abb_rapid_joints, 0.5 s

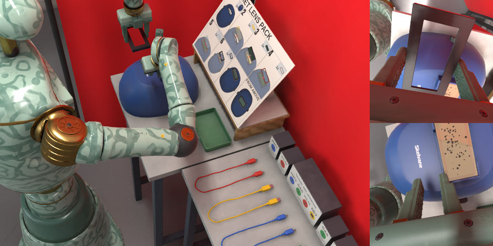R joints 71 25 -69 101 -134 94 148, 464 -4 1068, 11 42 -90, 96 -26 0, 24. L joints 98 35 -99 93 124 -100 -16, 495 168 1075, 1 0 -100, 97 -25 1, 66. Torso joints 416. Base. Camera -110 -893 2249, 36 45 -81, 81 -58 4
T_ROB_R: MoveAbsJ [71.2,24.8,-68.8,101.4,-134.5,93.8,147.7], vmax, fine, tool0;
T_ROB_R: g_MoveTo 24.0;
T_ROB_L: MoveAbsJ [98.2,34.8,-98.6,93.2,123.8,-100.2,-15.9], vmax, fine, tool0;
T_ROB_L: g_MoveTo 66.1;
Set_torso [415.7];
Set_base [0.0,0.0,0.0];

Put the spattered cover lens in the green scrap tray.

T_ROB_R: MoveAbsJ [86.0,9.3,-80.8,76.7,-132.9,108.2,136.9], vmax, fine, tool0;
T_ROB_R: g_MoveTo 55.0;
T_ROB_L: MoveAbsJ [98.3,35.5,-98.8,93.9,124.0,-100.4,-15.8], vmax, fine, tool0;
T_ROB_L: g_MoveTo 56.2;
Set_base [0.1,0.0,0.0];
